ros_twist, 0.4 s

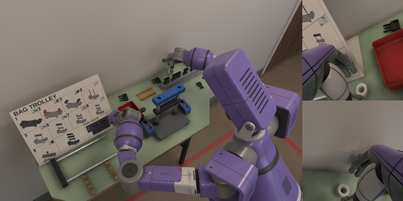R 675 -374 55, 0 0 -100, 69 -72 0, 51, tips 15 13 125, 24 79 126, 6 80 126, -10 40 66. L 627 134 59, 0 0 -100, -100 2 0, 46, tips 15 -16 124, 24 -77 126, 6 -77 125, -10 -40 66. Base. Camera 59 634 1223, 37 -49 -79, -77 -63 3

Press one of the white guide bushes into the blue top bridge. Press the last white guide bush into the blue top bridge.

right_twist: {linear: {x: -0.003, y: -0.001, z: -0.033}, angular: {x: 0.01, y: 0.00, z: 0.00}}
right_gripper: {position: 0.046}
right_thumb: {thumb_x: 0.000, thumb_y: 0.009, thumb_z: -0.001}
right_index: {index_x: 0.000, index_y: -0.004, index_z: 0.000}
right_middle: {middle_x: 0.000, middle_y: -0.008, middle_z: -0.001}
right_ring: {ring_x: 0.000, ring_y: 0.000, ring_z: 0.000}
left_twist: {linear: {x: 0.000, y: 0.001, z: -0.036}, angular: {x: 0.00, y: 0.00, z: 0.00}}
left_gripper: {position: 0.044}
left_thumb: {thumb_x: 0.000, thumb_y: -0.007, thumb_z: 0.000}
left_index: {index_x: 0.000, index_y: 0.005, index_z: 0.000}
left_middle: {middle_x: 0.000, middle_y: 0.003, middle_z: 0.000}
left_ring: {ring_x: 0.000, ring_y: 0.000, ring_z: 0.000}
cmd_vel: {linear: {x: 0.000, y: 0.000}, angular: {z: 0.000}}
